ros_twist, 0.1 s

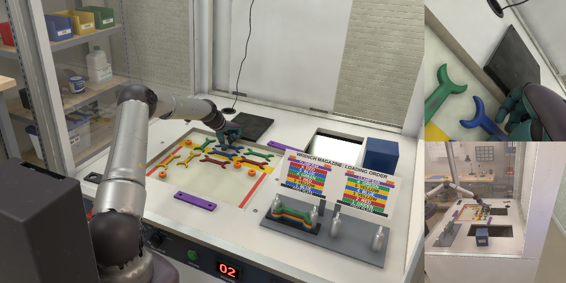R 785 83 -18, 5 -26 -96, 100 0 5, 8, tips 17 30 106, 18 63 107, 6 43 74, -10 40 66, -21 39 60. Base. Camera -337 -417 693, 78 40 -49, 46 -89 1

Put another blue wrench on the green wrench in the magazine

twist: {linear: {x: 0.000, y: 0.000, z: 0.000}, angular: {x: 0.00, y: 0.00, z: 0.00}}
gripper: {position: 0.009}
thumb: {thumb_x: 0.000, thumb_y: 0.000, thumb_z: 0.000}
index: {index_x: 0.000, index_y: 0.000, index_z: 0.000}
middle: {middle_x: 0.000, middle_y: 0.000, middle_z: 0.000}
ring: {ring_x: 0.000, ring_y: 0.000, ring_z: 0.000}
little: {little_x: 0.000, little_y: 0.000, little_z: 0.000}
cmd_vel: {linear: {x: 0.000, y: 0.000}, angular: {z: 0.00}}
